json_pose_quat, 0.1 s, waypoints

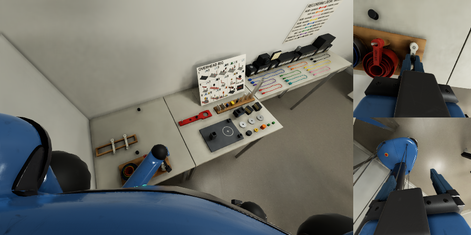R 123 -215 174, 0 0 -100, 0 -100 0, 94. L 333 166 79, 21 15 -97, 57 -82 0, 12. Base. Head 12 58. Camera 98 14 927, 52 11 -85, 21 -98 0
{"right": {"position": [0.123, -0.215, 0.174], "rotation": [0.000, 1.000, 0.000, 0.000], "gripper": 0.094}, "left": {"position": [0.333, 0.166, 0.079], "rotation": [0.039, -0.946, -0.296, -0.124], "gripper": 0.012}, "base": [0.000, 0.000, 0.000], "head": [0.209, 1.011]}

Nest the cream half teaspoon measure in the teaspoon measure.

{"left": {"position": [0.332, 0.167, 0.066], "rotation": [0.042, -0.945, -0.297, -0.127], "gripper": 0.008}, "base": [0.000, 0.000, -0.001], "head": [0.204, 1.004]}
